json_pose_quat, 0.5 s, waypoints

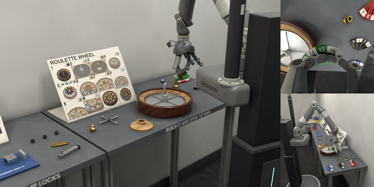R 547 -16 137, 3 -5 -100, 36 -93 5, 0, tips 0 -12 157, 30 127 155, 0 7 159, -30 126 155. Base. Camera -1041 952 701, 85 -39 -35, -41 -91 0
{"arm": {"position": [0.547, -0.016, 0.137], "rotation": [0.026, 0.983, 0.183, 0.008], "gripper": 0.000, "thumb": [0.000, -0.012, 0.157], "index": [0.030, 0.127, 0.155], "middle": [0.000, 0.007, 0.159], "ring": [-0.030, 0.126, 0.155]}, "base": [0.000, 0.000, 0.000]}

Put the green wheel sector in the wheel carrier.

{"arm": {"position": [0.505, 0.151, 0.186], "rotation": [0.023, 0.946, 0.322, 0.008], "thumb": [0.000, 0.001, 0.149], "index": [0.030, 0.128, 0.154], "middle": [0.000, -0.012, 0.146], "ring": [-0.030, 0.128, 0.154]}}
